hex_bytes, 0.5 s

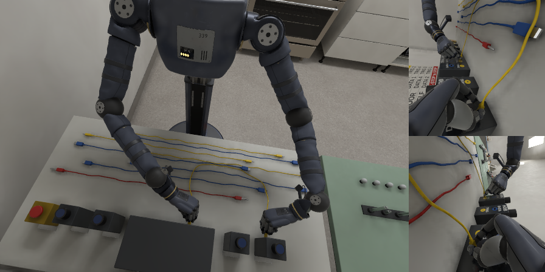R 1 809 82, 9 76 -65, 99 -16 -6, 0, tips 20 38 123, 16 56 125, 6 45 63, -10 43 56, -22 42 51. L 296 806 40, -14 77 -62, 97 -1 -23, 0, tips 17 -40 123, 16 -59 125, 7 -45 63, -11 -43 56, -22 -42 51. Base. Camera 850, 6 87 49, 100 -7 0

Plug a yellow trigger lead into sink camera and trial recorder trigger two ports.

7B57E98377E97FB7E3FED7E77FC8058008008008008008008008008008008008007BF81183C8327F2819FFA7F1802803800800800800800800800800800800800800800800800
